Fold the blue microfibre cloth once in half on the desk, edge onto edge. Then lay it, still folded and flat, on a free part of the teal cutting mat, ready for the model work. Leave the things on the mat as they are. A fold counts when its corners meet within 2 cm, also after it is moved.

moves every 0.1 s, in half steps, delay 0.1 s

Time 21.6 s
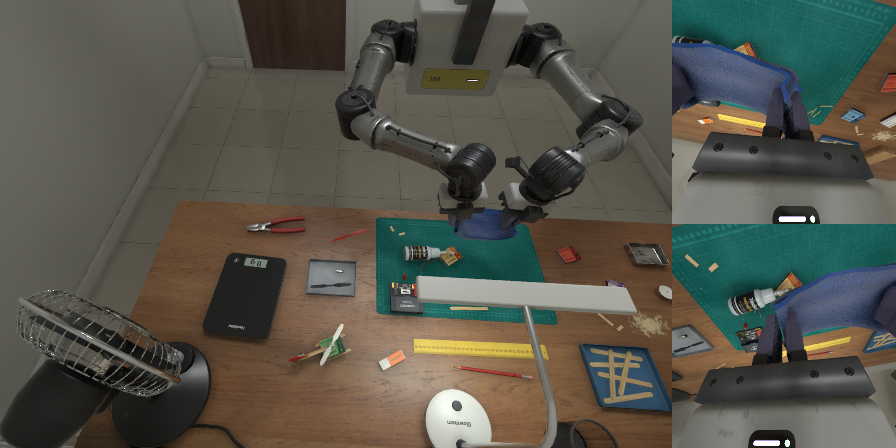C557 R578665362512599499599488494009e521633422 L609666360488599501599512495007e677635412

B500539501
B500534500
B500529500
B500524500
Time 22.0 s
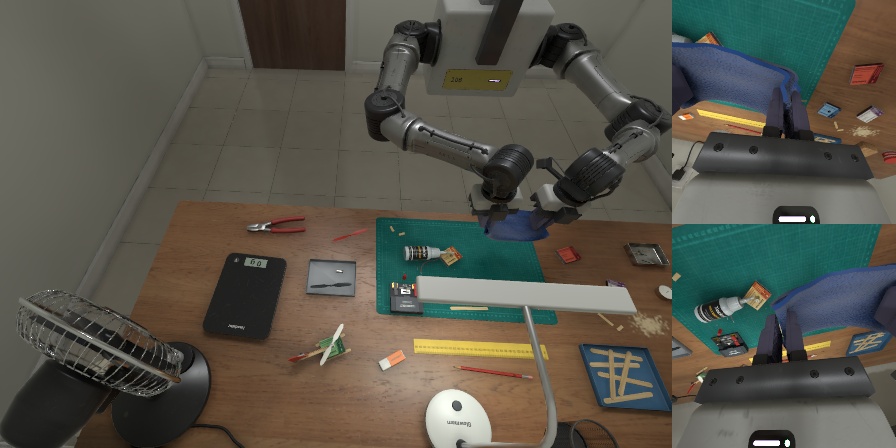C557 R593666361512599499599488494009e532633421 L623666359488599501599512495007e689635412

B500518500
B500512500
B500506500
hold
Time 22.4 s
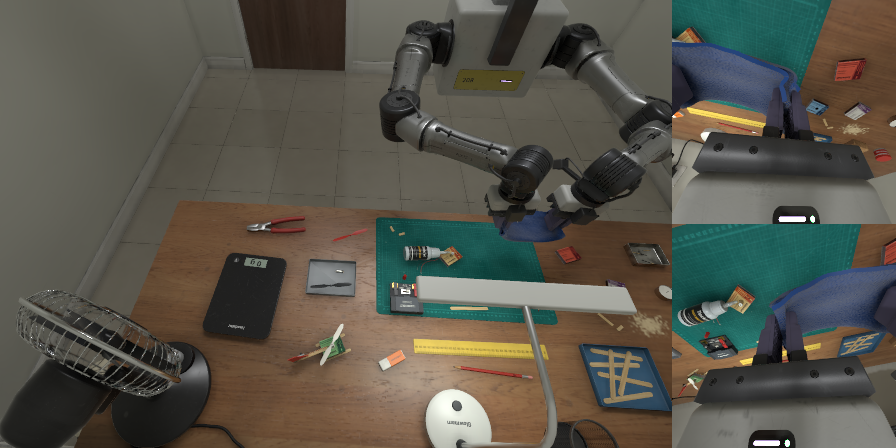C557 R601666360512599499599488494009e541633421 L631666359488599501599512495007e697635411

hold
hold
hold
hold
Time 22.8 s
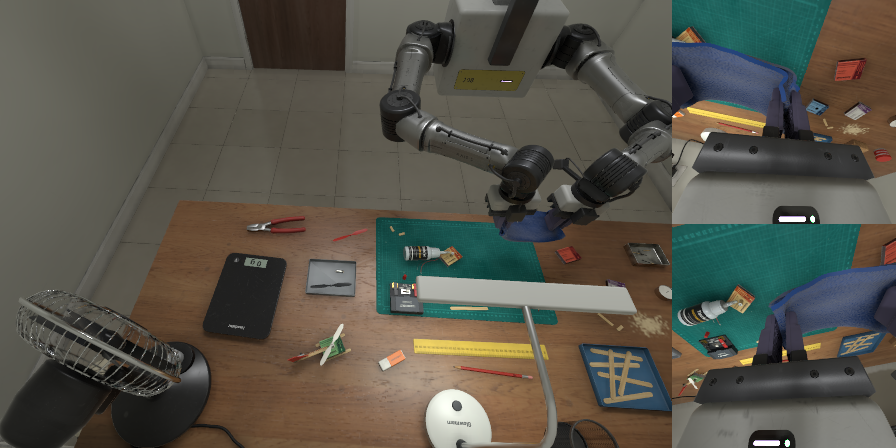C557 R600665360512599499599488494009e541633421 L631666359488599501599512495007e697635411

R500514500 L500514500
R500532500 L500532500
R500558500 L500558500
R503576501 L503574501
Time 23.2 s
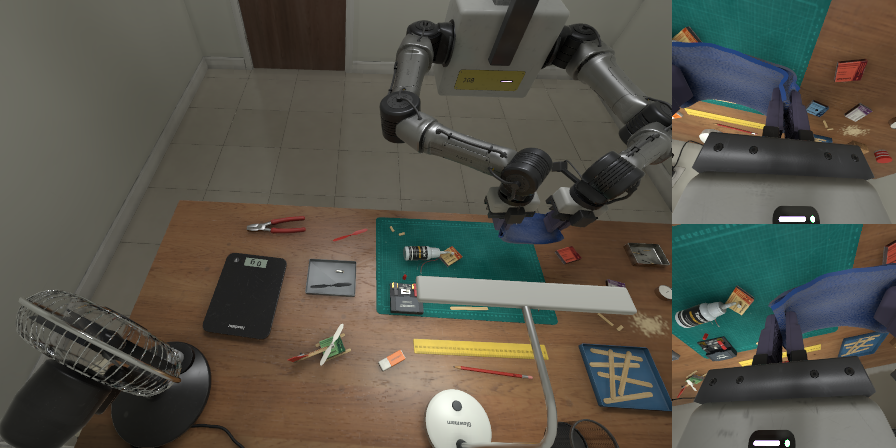C557 R600670360512599499599488494009e541637421 L631670359488599501599512495007e698639411

R501586502 L503586501
R501586502500502500500 L503586501500502500500
R500576500 L500578500
R500564500e502528504 L500564500
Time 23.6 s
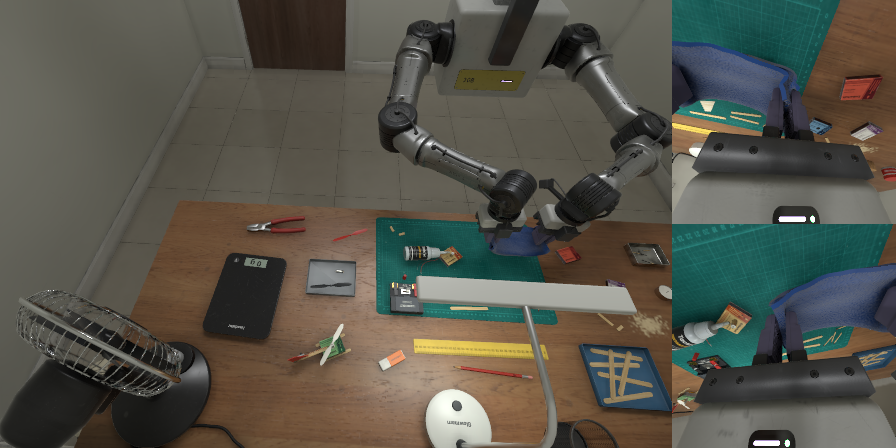C557 R601685361512599499599488494009e540644421 L632685359488599501599512494007e698646412

R500548500e501518502 L502548499
R497538499 L502538499
R496530500 L504530498e500508500
R496526500500500500524 L504526500500500500526
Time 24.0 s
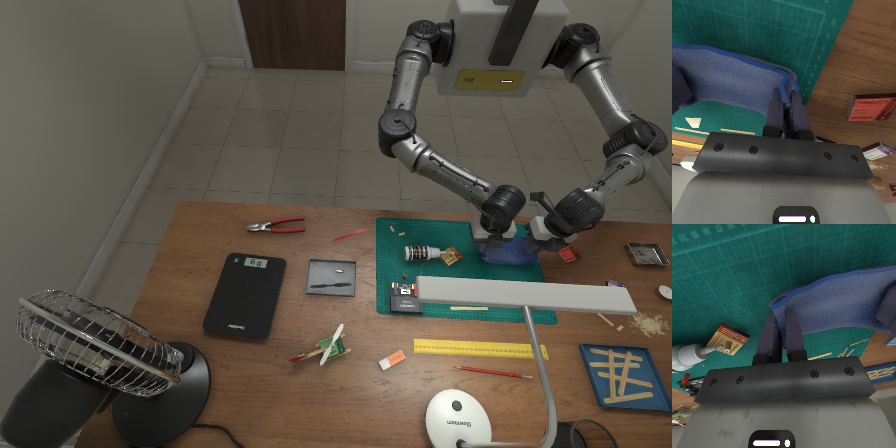C557 R601696361512599499599488494009e541649422 L632696359488599501599512494007e698652413

R497516499 L504516498
R500506500
L500500500
hold
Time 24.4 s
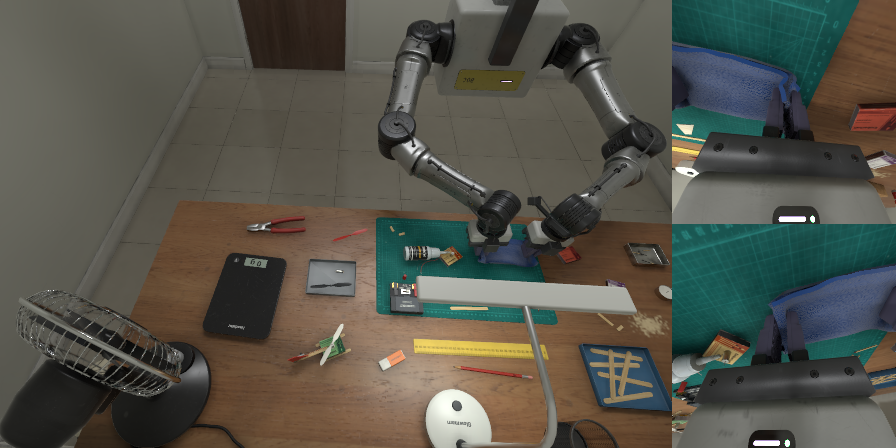C557 R600700361512599499599488494016e541651422 L632700359488599501599512494012e698653413

hold
hold
hold
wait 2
R496486500 L504486500
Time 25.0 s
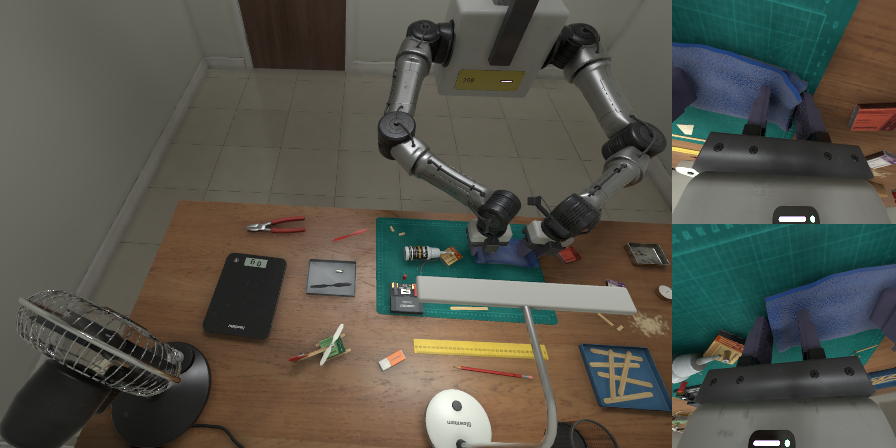C557 R600700361512599499599488494033e541651422 L632700359488599501599512494033e698653413

R491472500 L509472500500500500503
R487460500500496500500 L514458498500502500500
R482456500499492498512 L516454497500508500513
R478452501497480499500 L521452497498522501500
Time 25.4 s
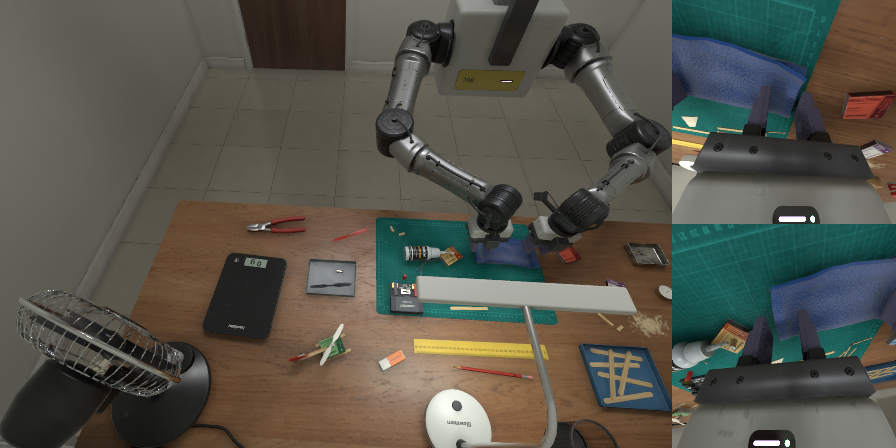C557 R598693361512599499599488496033e538648423 L635693359488599501599512491041e701650413

R477452502496466500524 L522452499496534500516
R477450502494458501500 L526452499496542500500
R474450501494456501532 L526448499494544501512
R476452500496460500500e482470504 L523452498494540501500
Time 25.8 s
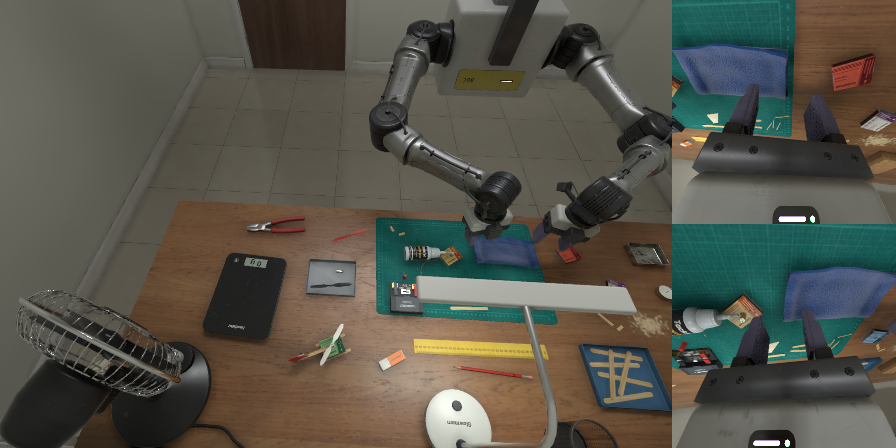C557 R593683361512599499597488520047e535644423 L639684358488599501594512468061e704646413

R478460501496464502518e487470501 L522458499496536500504
R483470501496472502500 L515470500497528499500
R490480502498482501500 L511480499498518501500
R495490503500492500500 L506490499498510501500
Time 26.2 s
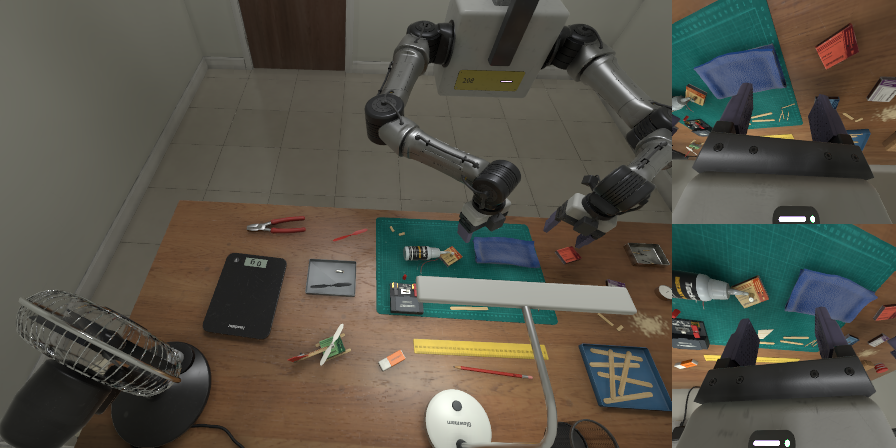C557 R589676361512599499590490542070e532639424 L643676358488599501584510447070e707642413

R498496501 L502494499
L500498500
R499500498500500500500
hold
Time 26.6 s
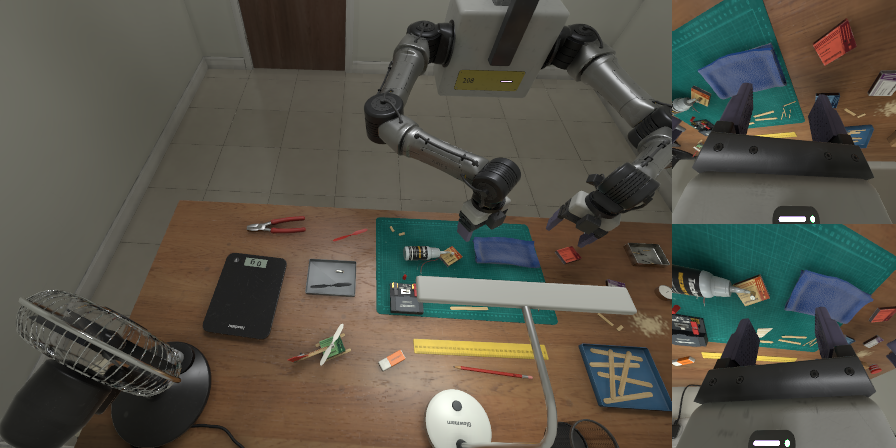C557 R589675361512599499589490544070e531638424 L644675358488599500582510444070e708641413

hold
hold
hold
hold
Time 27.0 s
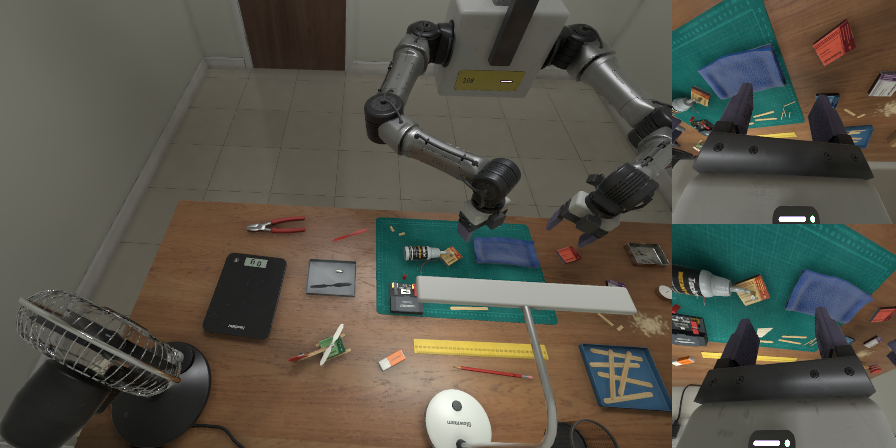C557 R589675361512599499589490544070e531638424 L644675358488599500582510444070e708641413

hold
hold
hold
hold
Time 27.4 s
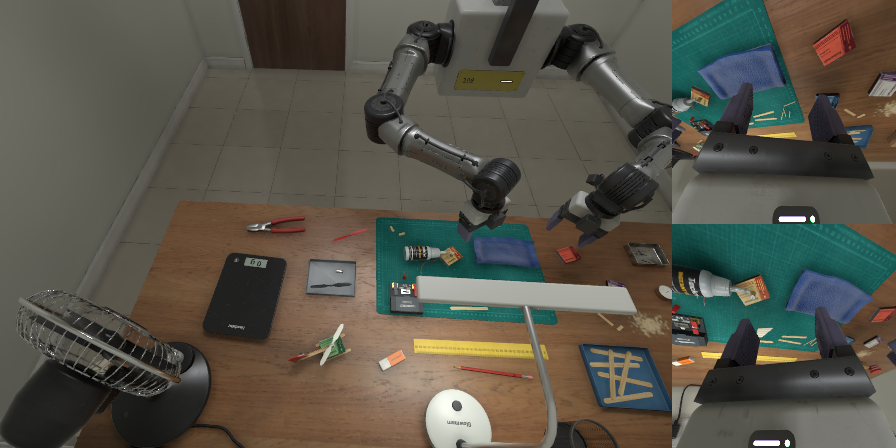C557 R589675361512599499589490544070e531638424 L644675358488599500582510444070e708641413

done
